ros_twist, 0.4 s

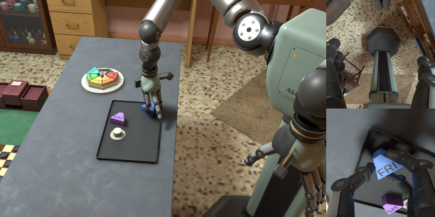R 225 -531 40, 0 0 -100, 33 94 0, 103, tips 0 -18 145, 23 18 147, 0 103 128, -23 17 146. L 406 63 315, 0 0 -100, 0 -100 0, 126, tips 0 76 145, 23 -74 147, 0 -74 147, -23 -74 147. Base. Camera 852 140 836, -54 -51 -67, -71 70 4

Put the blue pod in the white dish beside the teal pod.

right_twist: {linear: {x: -0.002, y: -0.007, z: 0.076}, angular: {x: -0.01, y: -0.02, z: -0.07}}
right_gripper: {position: 0.089}
right_thumb: {thumb_x: 0.000, thumb_y: 0.000, thumb_z: 0.000}
right_index: {index_x: 0.000, index_y: 0.000, index_z: 0.000}
right_middle: {middle_x: 0.000, middle_y: 0.000, middle_z: 0.000}
right_ring: {ring_x: 0.000, ring_y: 0.000, ring_z: 0.000}
left_twist: {linear: {x: 0.000, y: 0.000, z: 0.000}, angular: {x: 0.00, y: 0.00, z: 0.00}}
left_gripper: {position: 0.126}
left_thumb: {thumb_x: 0.000, thumb_y: 0.000, thumb_z: 0.000}
left_index: {index_x: 0.000, index_y: 0.000, index_z: 0.000}
left_middle: {middle_x: 0.000, middle_y: 0.000, middle_z: 0.000}
left_ring: {ring_x: 0.000, ring_y: 0.000, ring_z: 0.000}
cmd_vel: {linear: {x: 0.000, y: 0.000}, angular: {z: 0.000}}
